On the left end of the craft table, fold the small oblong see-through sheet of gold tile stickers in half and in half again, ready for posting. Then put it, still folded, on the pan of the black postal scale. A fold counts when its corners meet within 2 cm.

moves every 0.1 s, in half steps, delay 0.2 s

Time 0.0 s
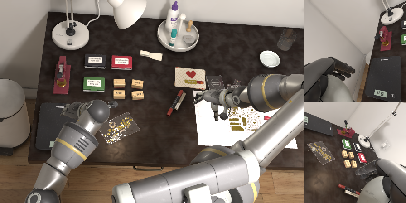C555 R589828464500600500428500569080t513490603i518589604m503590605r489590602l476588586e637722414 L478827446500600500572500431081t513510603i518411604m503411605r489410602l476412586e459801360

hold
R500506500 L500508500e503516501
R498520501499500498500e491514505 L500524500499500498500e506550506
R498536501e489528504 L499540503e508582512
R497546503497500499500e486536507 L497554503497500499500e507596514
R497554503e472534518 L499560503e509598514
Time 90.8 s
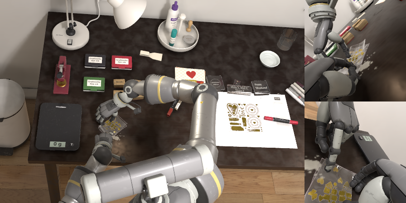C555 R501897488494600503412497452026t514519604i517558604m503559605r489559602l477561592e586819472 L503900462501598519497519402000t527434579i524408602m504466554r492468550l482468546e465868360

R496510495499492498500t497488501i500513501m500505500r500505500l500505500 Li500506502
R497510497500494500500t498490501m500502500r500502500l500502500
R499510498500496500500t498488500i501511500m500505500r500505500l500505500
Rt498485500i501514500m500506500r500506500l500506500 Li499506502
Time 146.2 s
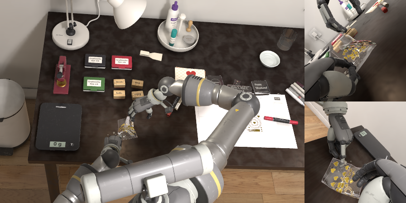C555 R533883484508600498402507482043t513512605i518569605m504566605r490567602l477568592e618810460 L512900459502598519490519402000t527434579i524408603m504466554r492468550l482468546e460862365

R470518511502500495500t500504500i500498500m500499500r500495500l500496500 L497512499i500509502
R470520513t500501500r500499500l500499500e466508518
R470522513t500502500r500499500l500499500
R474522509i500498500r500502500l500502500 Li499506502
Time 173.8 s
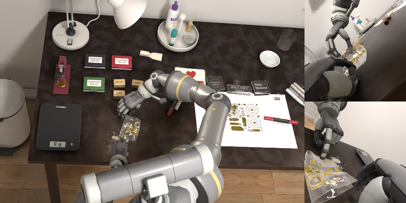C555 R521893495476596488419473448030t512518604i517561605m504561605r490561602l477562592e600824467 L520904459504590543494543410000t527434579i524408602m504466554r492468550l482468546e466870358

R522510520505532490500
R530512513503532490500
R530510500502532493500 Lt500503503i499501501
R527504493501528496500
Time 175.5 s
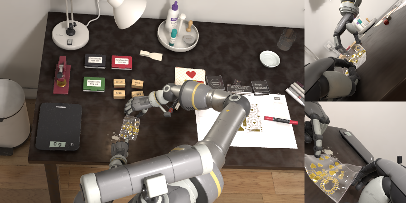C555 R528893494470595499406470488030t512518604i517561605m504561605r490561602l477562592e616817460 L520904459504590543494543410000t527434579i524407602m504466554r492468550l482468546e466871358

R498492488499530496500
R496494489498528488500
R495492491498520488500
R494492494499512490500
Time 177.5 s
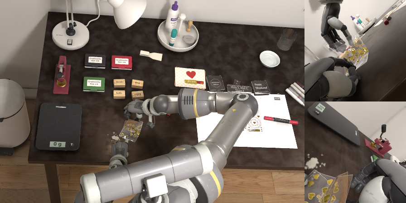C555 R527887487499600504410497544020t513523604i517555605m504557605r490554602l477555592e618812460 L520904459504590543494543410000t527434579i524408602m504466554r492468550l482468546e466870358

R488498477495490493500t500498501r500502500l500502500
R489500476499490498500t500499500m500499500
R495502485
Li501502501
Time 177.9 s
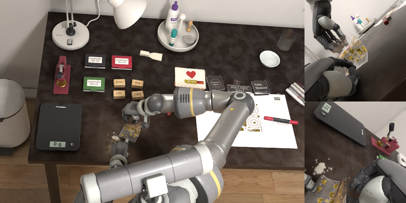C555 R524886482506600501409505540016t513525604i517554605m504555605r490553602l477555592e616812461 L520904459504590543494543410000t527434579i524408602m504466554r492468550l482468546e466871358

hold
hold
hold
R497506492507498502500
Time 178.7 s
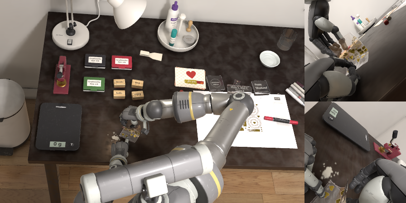C555 R523887478501600509407498537016t513525604i517554605m504554605r490554602l477556592e616813461 L519904459504590543494543410000t527434579i525407602m504466554r492468550l482468546e466871358

R501516502506494517500
R501518504505496513500 Li499503501
R502516506503496509500 Lt500503503
R502510506
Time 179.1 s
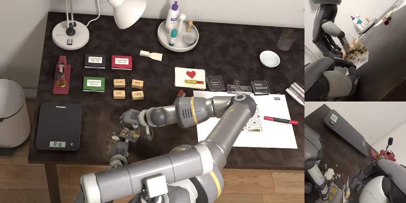C555 R522891478489598513407485533016t513525604i517553605m504554605r490554602l477556592e618814459 L520904459504590543494543410000t527434579i524407602m504466554r492468550l482468546e466871358

hold
Rt500500501
hold
Rt500499501i500501500r500501500l500501500
R500494506499500496500t500498500 Lt501503503
R500486513497500492500
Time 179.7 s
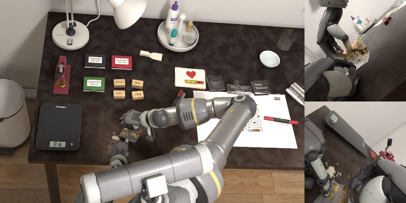C555 R523892479487598514407483532016t512525605i517554605m504554605r490555602l477556592e618814459 L520904459504590543494543410000t527434579i524408602m504466554r492468550l482468546e466871358

R502480516497502491500t500497499i500502500m500503500r500502500l500502500
R505476521496504489500t500499500i500501500m500501500r500501500l500501500
R507472525495504487500t500497500i500504500m500504500r500504500l500504500
R509470525495504487500t500499500i500502500m500501500r500501500l500502500
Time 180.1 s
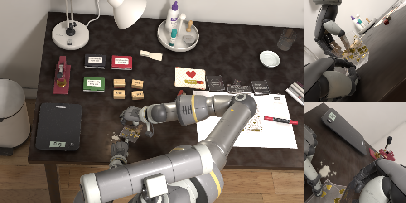C555 R523888482494599512406490534020t512522605i517555605m504556605r490556602l477558592e618812459 L519904459504590543494543410000t528434579i524408602m504466554r492468550l482468546e466871358

R512468521494504489500t500496500i500505500m500505500r500504500l500505500
R514470514495504491500t500499500i500501500m500501500r500501500l500501500
R515482499t500496500i500503500m500504500r500504500l500503500 Lt500503503
R515500482t501495500i500504500m500504500r500504500l500504500
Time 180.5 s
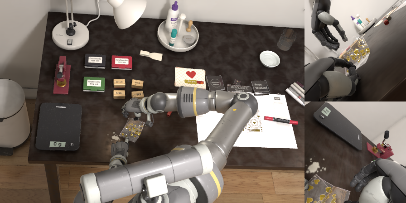C555 R526881487502600508407499537027t512520605i517559605m504559605r490560602l477562592e619810459 L519904459504590543494543410000t528434579i524408602m504466554r492468550l482468546e466871358

R516524473
R512538473500498500500
R504540482500496500500t500499500
R500534489500494500500
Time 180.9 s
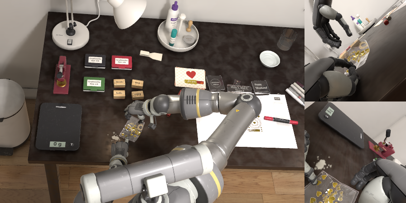C555 R529886481503600508407500536035t513515605i518563605m504563605r490563602l477565592e621810457 L520904459504590543494543410000t527434579i524408602m504466554r492468550l482468546e466871358

R501520496 Li500503500
hold
hold
Li500502501
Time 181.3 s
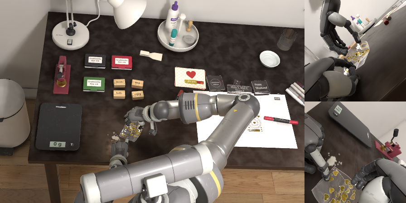C555 R529889480503600508406500534036t513515605i518563605m504563605r490564602l477565592e620811458 L520904459504590543494543410000t527434579i524408601m504466554r492468550l482468546e466871358

Rt500501500
R498510501502506499500
R499522503504514499500
R499528503502512499500
R501526502
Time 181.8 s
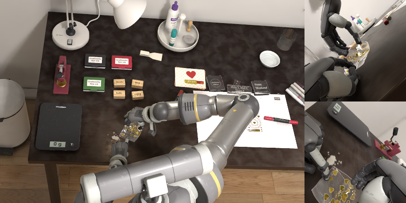C555 R529891480504600509408500539035t513516605i518563605m504563605r490564602l477565592e619812459 L520904459504590543494543410000t527434579i524408602m504466554r492468550l482468546e466871358

R500524500
R500522500
R500518500
R500516500i500499500
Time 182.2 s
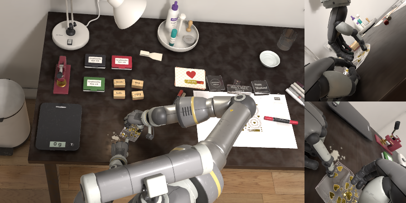C555 R529896481504600509409500541035t513516605i517564605m504563605r490564602l477565592e617814460 L520904459504590543494543410000t527434579i524408602m504466554r492468550l482468546e466871358

Li499502501
R503512501499500498500i501500500
hold
hold
L498498501
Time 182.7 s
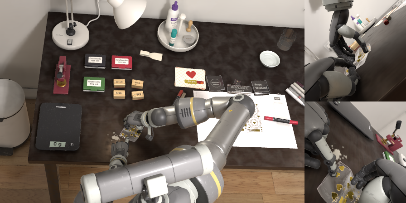C555 R529897481504599510409499541035t513515605i517563605m504563605r490564602l477565592e617815460 L520904459504590543494543410000t527434579i524408602m504466554r492468550l482468546e466870358

L498488501
L495474498i500501501
R502510499499498498500 L495464493t500499499i500499500
R502510499499486498500 L500468494t500498497
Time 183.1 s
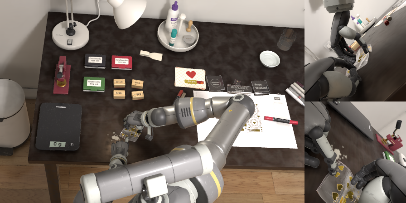C555 R529897481504599509409500541035t513515605i518563605m504563605r490564602l477565592e617815460 L519901458503591542494542410000t528437582i524409603m504466554r492468550l482468546e465870358

R503510501500474500500t499501500m499500501 L506474498i500499499
R504510501500468500500 L513482506t500498498
R503510501499468498500i501500501 L519490512
R503510503499468498500 L522496515e516496522
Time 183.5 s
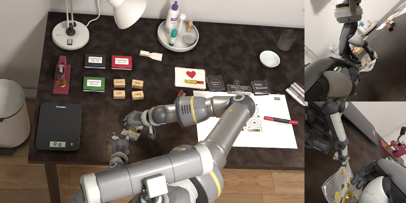C555 R529897481502599510403500525035t513515605i518563605m503563606r490564602l477565592e617814460 L520895458503591542494542410000t527435579i524408602m504466554r492468550l482468546e464869359

R503510501500468500500 L522496515e516496522
R502512499499468498500m500500499 L516498516e514498516
R502512499499468498500 L511502513e513498512
R502512499499480498500i501501500 L505510513
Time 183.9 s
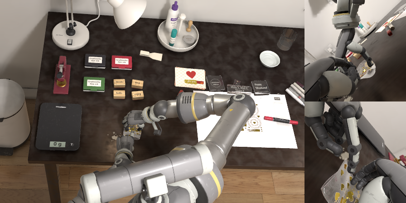C555 R529897481499599511400499502035t512515605i518563606m503563606r490564602l477565592e617814460 L525894461503591542494542409000t527434579i524408602m504466554r492468550l482468546e467868363

Rt500501499m501500500 L502516512
L501512508
hold
hold
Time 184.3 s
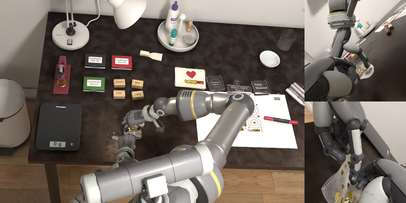C555 R529897481498599511400499494035t512515604i518562605m504563605r490564602l477565592e616814460 L526896463503591542494542409000t527434579i524408602m504466554r492468550l482468546e469868365

Rt500502500
L499502503
Ri501502500 L499512509
Rt501502501i501502501 L501524515
L501528515
L500526513
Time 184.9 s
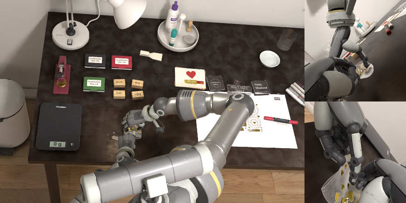C555 R529897481498599511400499494035t512515604i518563605m504563605r490564602l477565592e616814460 L525898464503591542494542409000t527434579i524408602m504466554r492468550l482468546e471868365

L499522509
L500518506
L499514504
Ri501502500 L499514503
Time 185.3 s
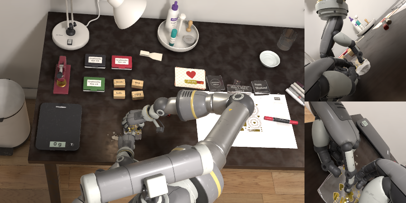C555 R529897481498599511400499494035t512516605i518563606m504563605r490564602l477565592e616814460 L526903467503591542494542410000t527434579i524408602m504466554r492468550l482468546e473869365

L498510501i500501501
Lt500501501
Rt501501499 Li500503502
Li500504502
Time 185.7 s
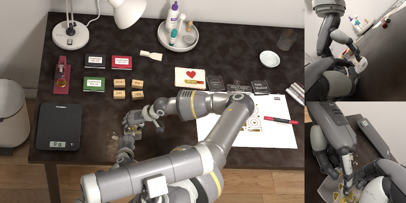C555 R529897481499599511400499494035t512516604i518563605m504563605r490564602l477565592e616814460 L526904467504590543494543410000t527433578i524405601m504466554r492468550l482468546e474870365

Lt500502502
R502504499 Li500505502
R502496499 Lt500502502
R500480500497498499500t501500500 Li500505501
R499462504496498499500t500501500i500499500m500498500r500498500 Lt500502503i500506501
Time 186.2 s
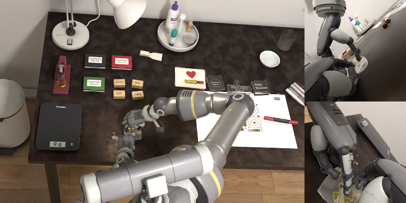C555 R529896481499599510400500493035t513517604i518564606m504563605r490564602l477565592e616814460 L526904467504590543494543410000t527434578i524406602m504466554r492468550l482468546e474870365

R502450512494496500500t500500501i499499500m499500500r500496500l500496500
R502444523491492503500t500504500i499497500m500499500r500495500l500494500
R498454541492484507500t499500500m500499500r500499500l500501500 Lt500502502
R492470556493476511500t499500500i500499500m500499500r500499500l500500499 Li499504502
